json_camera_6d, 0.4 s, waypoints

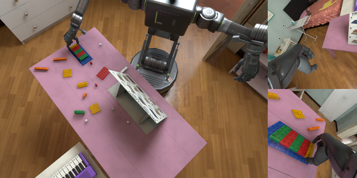R -468 -336 1401, -3 38 92, -75 61 -27, 38, tips 16 10 125, 16 82 125, 6 45 63, -10 43 56, -22 42 50. L 521 -74 919, -3 37 93, 7 -93 37, 26, tips 15 -26 124, 21 -67 126, 4 -67 125, -12 -68 122, -28 -70 109. Base. Camera 1223, 3 -37 -93
{"right": {"position": [-0.468, -0.336, 1.401], "rotation": [0.665, 0.697, -0.268, -0.747, 0.607, -0.271], "gripper": 0.038, "thumb": [0.016, 0.010, 0.125], "index": [0.016, 0.082, 0.125], "middle": [0.006, 0.045, 0.063], "ring": [-0.010, 0.043, 0.056], "little": [-0.022, 0.042, 0.050]}, "left": {"position": [0.521, -0.074, 0.919], "rotation": [-0.997, -0.074, -0.006, 0.066, -0.928, 0.367], "gripper": 0.026, "thumb": [0.015, -0.026, 0.124], "index": [0.021, -0.067, 0.126], "middle": [0.004, -0.067, 0.125], "ring": [-0.012, -0.068, 0.122], "little": [-0.028, -0.070, 0.109]}, "base": [0.000, 0.000, 0.000]}

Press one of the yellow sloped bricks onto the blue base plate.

{"right": {"position": [-0.469, -0.333, 1.415], "rotation": [0.665, 0.687, -0.294, -0.747, 0.618, -0.246], "gripper": 0.023, "thumb": [0.018, 0.044, 0.118], "index": [0.019, 0.048, 0.117], "middle": [0.006, 0.045, 0.063], "ring": [-0.010, 0.042, 0.056], "little": [-0.022, 0.042, 0.050]}, "left": {"position": [0.521, -0.073, 0.919], "rotation": [-0.997, -0.073, -0.004, 0.066, -0.928, 0.366], "gripper": 0.026, "thumb": [0.015, -0.026, 0.124], "index": [0.021, -0.067, 0.126], "middle": [0.004, -0.067, 0.125], "ring": [-0.012, -0.069, 0.122], "little": [-0.028, -0.070, 0.109]}, "base": [0.000, 0.000, 0.000]}
